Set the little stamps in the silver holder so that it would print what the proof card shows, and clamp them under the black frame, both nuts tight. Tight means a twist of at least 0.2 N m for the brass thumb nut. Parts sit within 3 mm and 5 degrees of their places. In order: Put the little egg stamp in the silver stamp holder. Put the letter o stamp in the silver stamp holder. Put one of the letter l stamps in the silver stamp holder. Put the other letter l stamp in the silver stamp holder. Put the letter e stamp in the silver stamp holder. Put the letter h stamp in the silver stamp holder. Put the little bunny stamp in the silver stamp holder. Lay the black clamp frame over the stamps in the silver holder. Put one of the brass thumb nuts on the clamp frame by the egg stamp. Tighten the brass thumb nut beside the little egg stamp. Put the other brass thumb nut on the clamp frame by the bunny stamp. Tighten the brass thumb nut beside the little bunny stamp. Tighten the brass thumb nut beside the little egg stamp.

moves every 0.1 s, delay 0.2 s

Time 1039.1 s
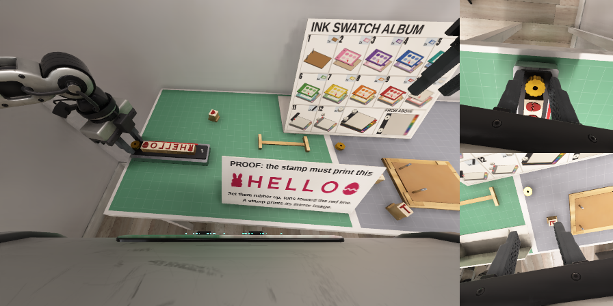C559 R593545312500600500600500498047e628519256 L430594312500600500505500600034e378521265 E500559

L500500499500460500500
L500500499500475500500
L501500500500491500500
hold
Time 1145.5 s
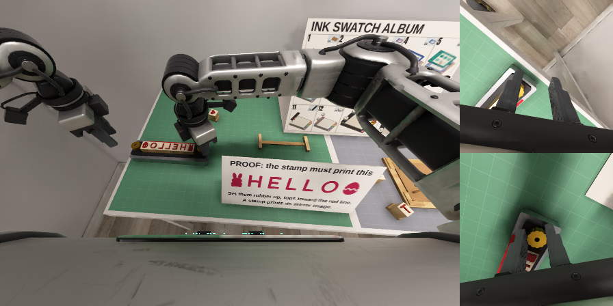C559 R481593309500600500555500417025e553535309 L418585313500600500455500589036e374522256 E500559

R499500500500500500496
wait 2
R500500499500514500500
R500500499500529500500
R500501499500535500500
R500501499500535501500e501509498
R500501499500535501500
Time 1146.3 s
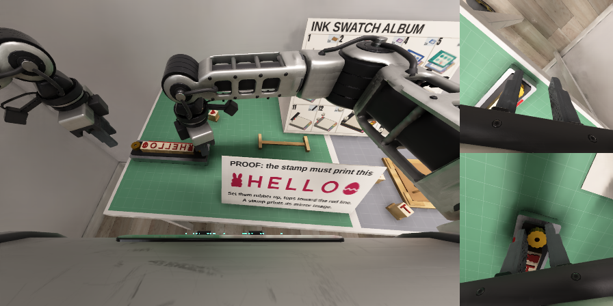C559 R481593309501600500531500405025e553536309 L418585313500600500455500589036e374522256 E500559

R500501499500534500500
R500501499500534500500
R500501499500535500500
R499501499500535500500
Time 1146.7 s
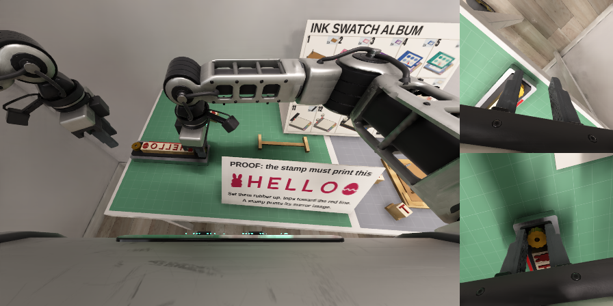C559 R481594309500600500480500402025e553540308 L418586313500600500455500589036e374522256 E500559

R499501499500532500500
R500501499500520500500
hold
R500501500500501500500
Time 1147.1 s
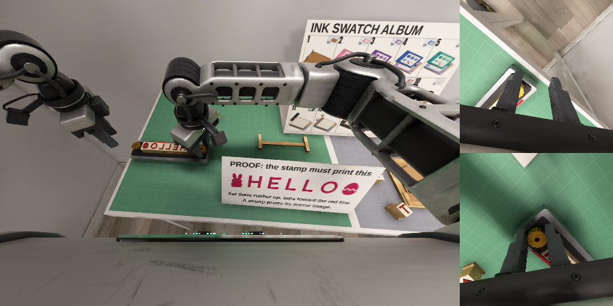C559 R481594308500600500437500422025e553542308 L418586313500600500455500589036e374522256 E500559

hold
R500501500500500500514
R500501500500500500509
hold
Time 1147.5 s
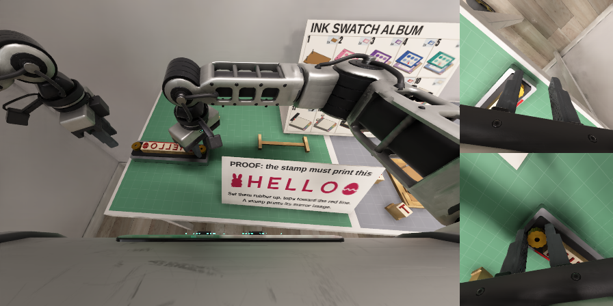C559 R481594308500600500435500424029e553542308 L418586313500600500455500589036e374522256 E500559

hold
R500499500500497500500
R500499500500485500500
R501500501500473500500
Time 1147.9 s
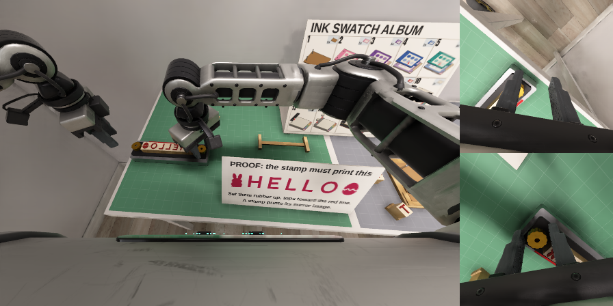C559 R481594308500600500436500423034e553542308 L418586313500600500455500589036e374522256 E500559

R501500501500467500500
R500500502500465500500
R500500501500465500500
R500500501500466500500
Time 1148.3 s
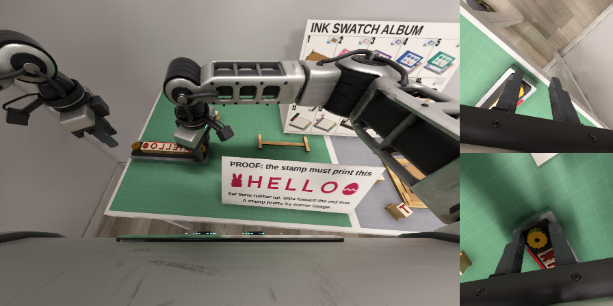C559 R481594309500600500476500403034e553540308 L418586313500600500455500589036e374522256 E500559

R500500501500466500500
R500500502500465500500
R499500501500465500500
R499500501500468500500
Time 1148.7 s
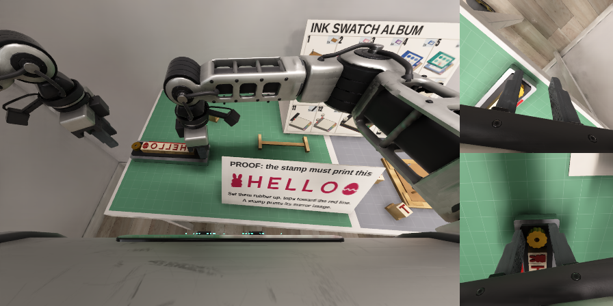C559 R481594309500600500527500404034e553537309 L418586313500600500455500589036e374522256 E500559

R499500501500480500500
hold
R500500500500499500500
hold
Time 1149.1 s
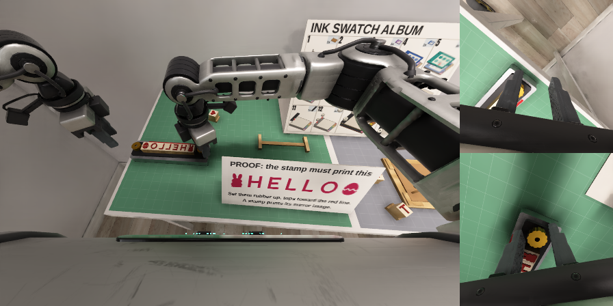C559 R481594309500600500555500417034e553536309 L418586313500600500455500589036e374522256 E500559

R500500500500500500496
hold
R500500500500500500496
hold
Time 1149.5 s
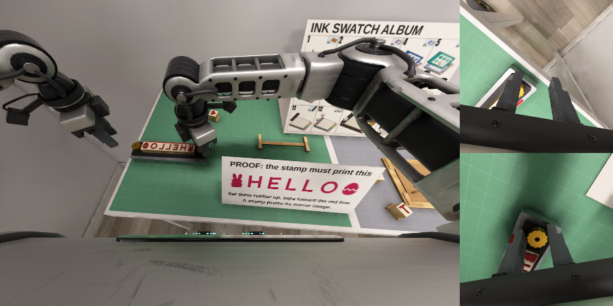C559 R481594309500600500556500417030e553536309 L418586313500600500455500589036e374522256 E500559

R500500500500500500496
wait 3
R500500500500500500496
hold
hold
R500500499500515500500
R501500499500529500500
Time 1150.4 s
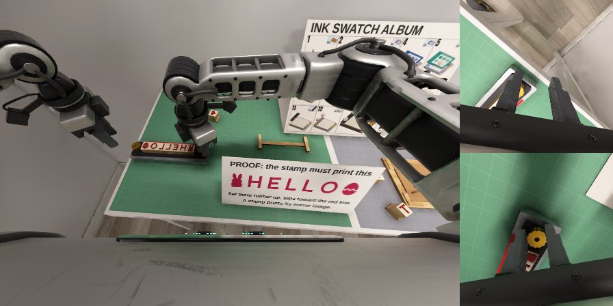C559 R481594309500600500556500417024e553536309 L418586313500600500455500589036e374522256 E500559

R501500498500534500500
R500500498500534500500
R500500498500535500500
R500500498500535500500
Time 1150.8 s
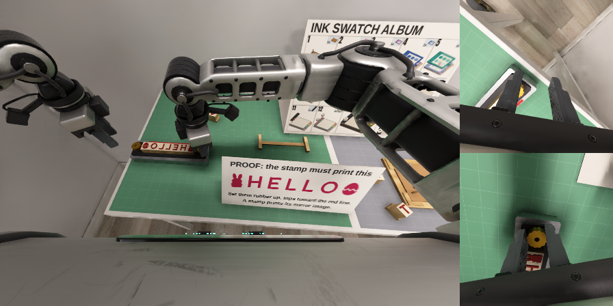C559 R481594309500600500519500402024e553538309 L418586313500600500455500589036e374522256 E500559

R500500498500535500500
R500500499500534500500
R500500499500534500500e499507499
R499500499500532500500
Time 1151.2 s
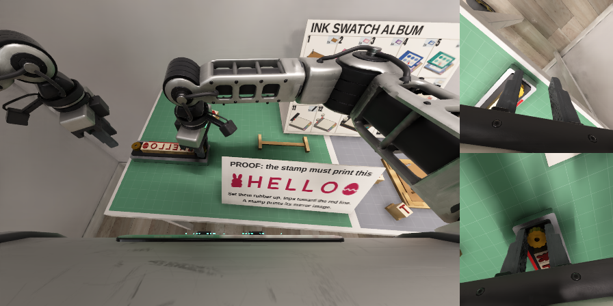C559 R481594309500600500467500405024e553539308 L418586313500600500455500589036e374522256 E500559

R500500499500521500500
hold
hold
hold
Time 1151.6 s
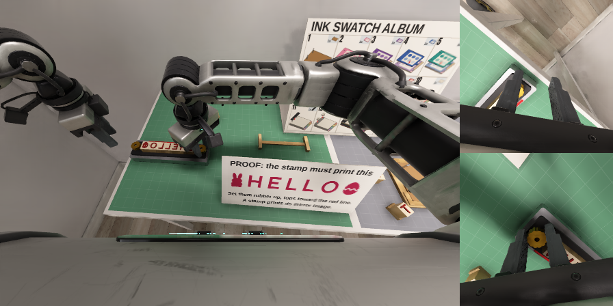C559 R481593308500600500435500424024e553541308 L418585313500600500455500589036e374522256 E500559

R500500500500500500514
R500500500500500500510
hold
hold
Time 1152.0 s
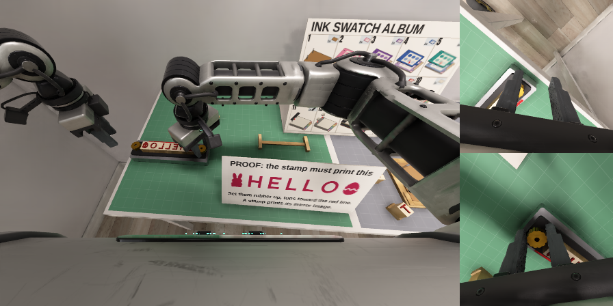C559 R481593308500600500435500424038e553541308 L418585313500600500455500589036e374522256 E500559

R500500500500492500500
R500500500500478500500
R501500501500469500500
R501500501500466500500
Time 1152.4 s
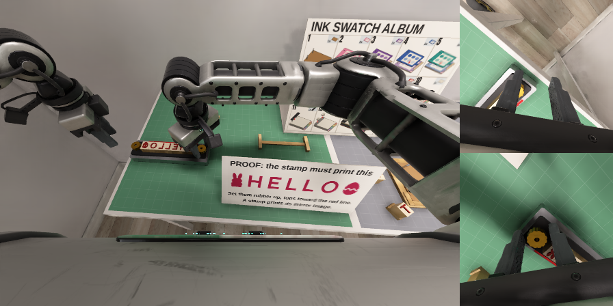C559 R481593308500600500442500419034e553540308 L418585313500600500455500589036e374522256 E500559

R501500501500465500500
R500499502500465500500
R500499502500466500500
R500500501500466499500
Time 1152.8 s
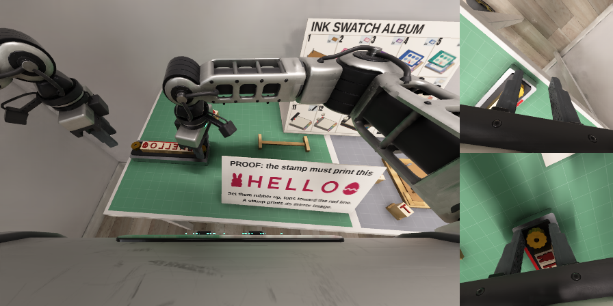C559 R481593309500600500489500401034e553538309 L418585313500600500455500589036e374522256 E500559

R500500501500465499500
R500500501500465500500
R500500501500473500500
R500500500500487500500
